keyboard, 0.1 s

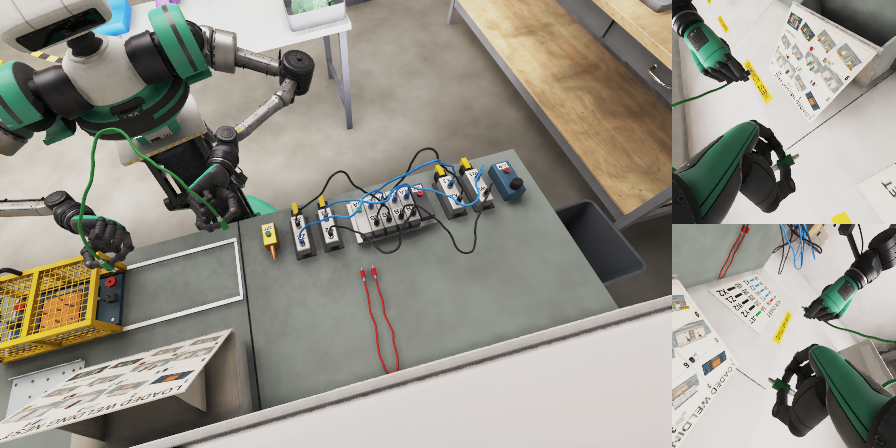R -528 580 221, 31 -12 -94, 95 0 32, 3, tips 18 33 107, 19 57 108, 6 46 63, -10 43 56, -22 42 51. L -293 581 304, 56 -4 -83, 83 0 56, 2, tips 18 -34 106, 18 -58 108, 6 -45 62, -10 -43 56, -22 -41 51. Base. Camera 992, -8 89 45, 100 9 0

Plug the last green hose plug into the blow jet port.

R> x3 L> x2 B -5 19 -0.1
